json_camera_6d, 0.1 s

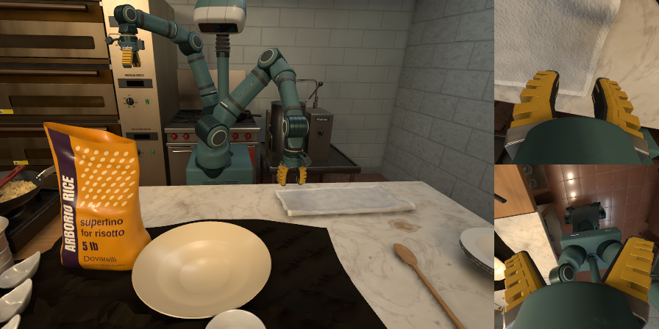R -483 -410 1150, -2 93 36, -8 -36 93, 87. L 157 59 972, -2 93 36, -98 6 -19, 45. Camera 490, 2 -93 -36
{"right": {"position": [-0.483, -0.410, 1.150], "rotation": [-0.997, 0.013, -0.079, -0.078, -0.361, 0.929], "gripper": 0.087}, "left": {"position": [0.157, 0.059, 0.972], "rotation": [0.194, 0.359, -0.913, -0.981, 0.055, -0.187], "gripper": 0.045}}

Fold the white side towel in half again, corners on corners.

{"right": {"position": [-0.483, -0.410, 1.150], "rotation": [-0.997, 0.013, -0.079, -0.078, -0.362, 0.929], "gripper": 0.087}, "left": {"position": [0.159, 0.092, 0.987], "rotation": [0.186, 0.360, -0.914, -0.982, 0.052, -0.179], "gripper": 0.043}}
